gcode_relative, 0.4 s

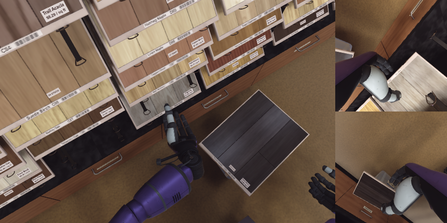R 338 -631 420, 97 14 -18, -18 -2 -98, 106, tips 26 16 217, 36 148 219, 7 148 220, -22 149 213, -49 153 191. L 975 -147 515, 96 -29 4, -4 1 100, 97, tips 27 -20 218, 37 -144 220, 7 -143 220, -22 -145 213, -48 -148 191. Camera 533 125 1899, 30 -19 -93, -53 -85 0

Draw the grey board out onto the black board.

T1 G91 G1 X0.1 Y0.0 Z0.0 A0.0 B0.0 C0.0 S106.2
T2 G91 G1 X31.8 Y-6.3 Z19.6 A-1.6 B-5.8 C5.7 S93.0
T2 M100 (thumb) 0.0 -3.2 0.0
T2 M100 (index) -1.0 1.9 0.0
T2 M100 (ring) 0.0 1.9 0.0
T2 M100 (little) 0.0 1.0 0.0
